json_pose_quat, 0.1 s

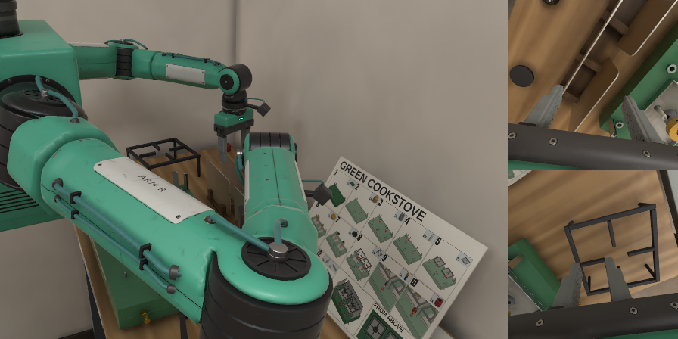R 391 -313 212, 0 0 -100, -35 -94 0, 30. L 588 193 193, -1 -1 -100, -94 -35 1, 76. Base. Camera 32 -901 717, 45 79 -42, 87 -48 3
{"right": {"position": [0.391, -0.313, 0.212], "rotation": [0.002, 0.984, -0.176, -0.002], "gripper": 0.030}, "left": {"position": [0.588, 0.193, 0.193], "rotation": [0.005, 0.822, -0.570, -0.001], "gripper": 0.076}, "base": [0.000, 0.000, 0.000]}

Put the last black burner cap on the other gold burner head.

{"right": {"position": [0.391, -0.314, 0.212]}, "left": {"position": [0.622, 0.222, 0.194], "rotation": [0.001, 0.814, -0.581, 0.001]}}
